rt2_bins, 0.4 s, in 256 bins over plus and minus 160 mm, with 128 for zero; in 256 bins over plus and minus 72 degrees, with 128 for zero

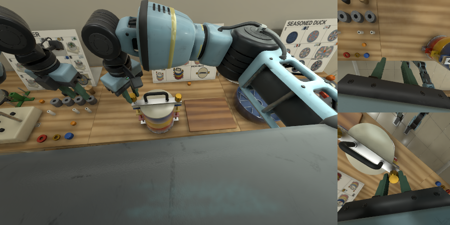R 419 101 222, 0 0 -100, -76 65 1, 26. L 437 292 233, 0 0 -100, -24 -97 0, 43. Base. Head -6 60. Camera 148 -7 556, 49 -5 -87, -10 -99 0

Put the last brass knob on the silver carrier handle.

0 127 128 126 128 128 128 254 128 128 128 128 128 128 156 128 128 128 128 128
